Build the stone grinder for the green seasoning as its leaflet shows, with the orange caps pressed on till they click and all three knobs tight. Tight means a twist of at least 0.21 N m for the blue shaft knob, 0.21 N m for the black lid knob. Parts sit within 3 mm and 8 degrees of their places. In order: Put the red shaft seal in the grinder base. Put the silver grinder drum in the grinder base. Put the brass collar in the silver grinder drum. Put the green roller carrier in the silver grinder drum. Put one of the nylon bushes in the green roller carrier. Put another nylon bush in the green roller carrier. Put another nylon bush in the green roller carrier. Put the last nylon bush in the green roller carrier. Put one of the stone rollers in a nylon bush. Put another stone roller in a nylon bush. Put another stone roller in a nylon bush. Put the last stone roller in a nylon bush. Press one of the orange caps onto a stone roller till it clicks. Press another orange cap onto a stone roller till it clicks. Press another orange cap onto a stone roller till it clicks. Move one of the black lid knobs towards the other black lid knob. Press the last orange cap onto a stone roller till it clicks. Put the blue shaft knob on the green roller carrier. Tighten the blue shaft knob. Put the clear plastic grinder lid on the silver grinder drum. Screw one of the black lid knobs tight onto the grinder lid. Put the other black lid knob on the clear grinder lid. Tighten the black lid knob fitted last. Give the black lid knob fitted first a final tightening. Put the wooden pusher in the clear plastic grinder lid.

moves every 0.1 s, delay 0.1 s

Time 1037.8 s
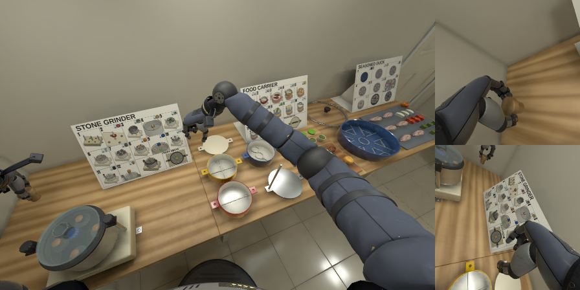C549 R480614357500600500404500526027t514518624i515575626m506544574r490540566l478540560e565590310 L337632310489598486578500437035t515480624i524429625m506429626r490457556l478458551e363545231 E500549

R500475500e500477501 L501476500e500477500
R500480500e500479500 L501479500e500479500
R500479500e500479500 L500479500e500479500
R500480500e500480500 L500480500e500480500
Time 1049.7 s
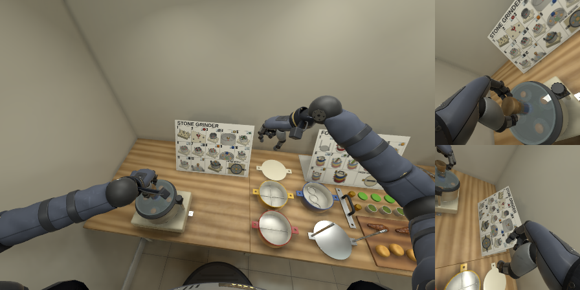C549 R548614351500600500427500569027t514518624i515575626m506544574r490540566l479540560e617590280 L435649321483598500498500400035t515480624i524429625m506429626r490457556l478458551e373587258 E500549

L501505500
L501505500
L500505500
L500505500
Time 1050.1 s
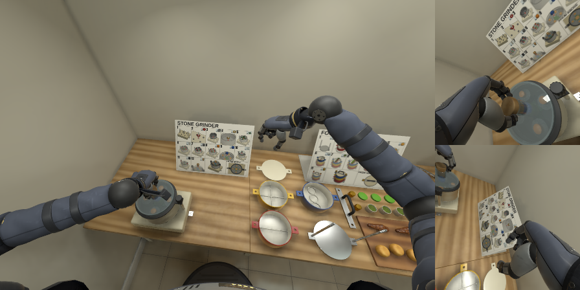C549 R548614351500600500427500569027t514518624i515575626m506544574r490540566l478540560e617590280 L435650321483598500498500400035t515480624i524429625m506429626r490457555l478458551e374588258 E500549

L500505500
L500505500
L500504500e500498502
L499503499t501486497m500508497
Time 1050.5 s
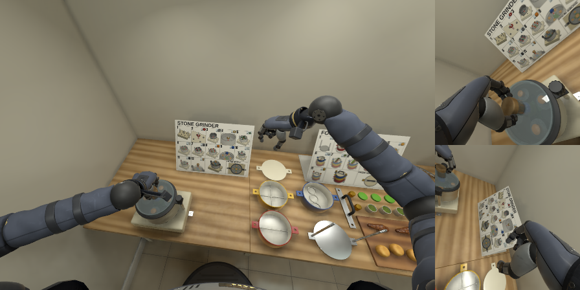C549 R548614351500600500427500569027t514518624i515575626m506544574r490540566l478540560e617590280 L436653322483599501498500400030t514477624i524431625m506431625r490457556l478458551e374589258 E500549

L498505499i499506499
hold
L499500500m500508498
hold
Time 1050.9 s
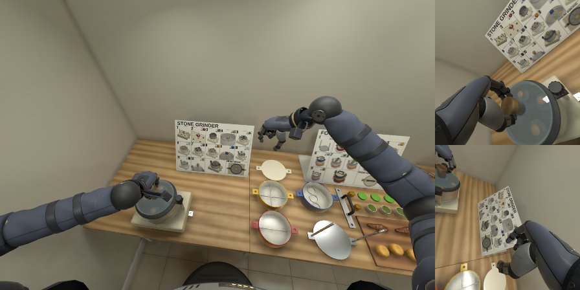C549 R548614351500600500427500569027t514518624i515575626m506544574r490540566l478540560e617590280 L435653322483598501498501400029t514476624i524432625m506431625r490457556l478458551e374589258 E500549

L499501500m500508498
Lt501487497i499506499m500508498
Lt501486497
Li499507499
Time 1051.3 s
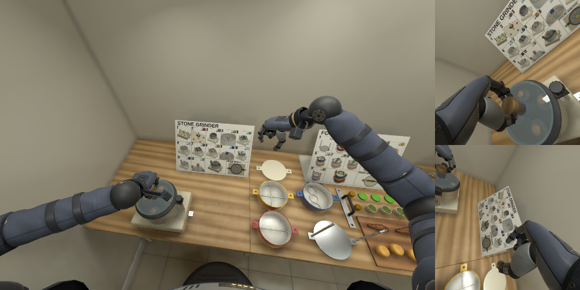C549 R548614351500600500427500569027t514518624i515575626m506544574r490540566l478540560e617590280 L435652322483598500498500400028t515476624i524432625m506432625r490457556l478458551e374588258 E500549

hold
Lt501486497m500508497
hold
Lt501485497i498508498
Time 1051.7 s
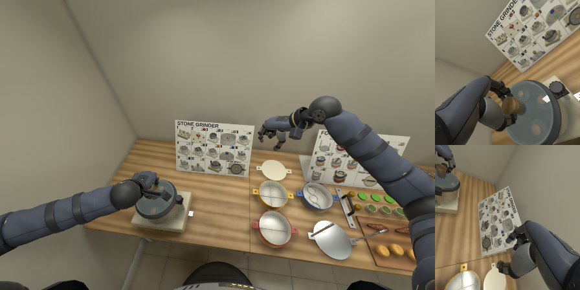C549 R548614351500600500427500569027t514518624i515575626m506544574r490540566l478540560e617590280 L435652322483598501498500400029t515476624i525432625m505432626r490457556l478458551e374588258 E500549

L500502499m501509497
hold
L500503499
L500504499
hold
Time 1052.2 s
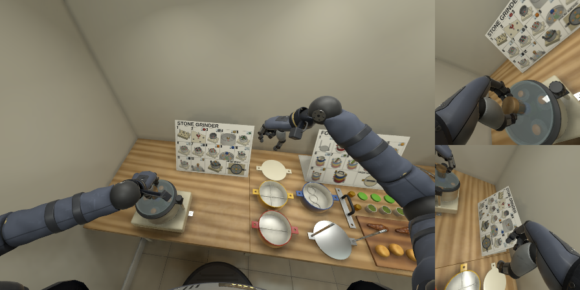C549 R548614351500600500427500569027t514518624i515575626m506544574r490540566l478540560e617590280 L435652322483598501498500400029t515476625i524432625m506432626r490457556l478458551e374588258 E500549

hold
L500505499
hold
L499506499
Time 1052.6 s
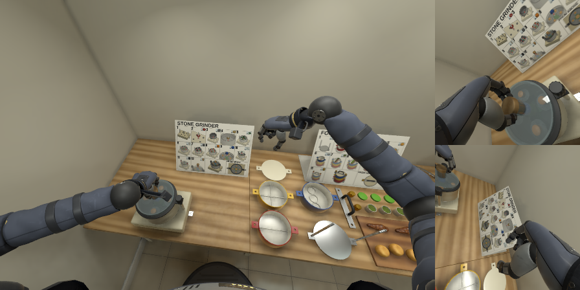C549 R548614351500600500427500569027t514518624i515575626m506544574r490540566l478540560e617590280 L435652322483598501498501400029t515476624i524432625m506432626r490457556l478458551e374589258 E500549

hold
hold
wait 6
L498505499t501487497i499506499m500507498r500500501
L498504499t501498499i499497500m500498499r500502504l501501503
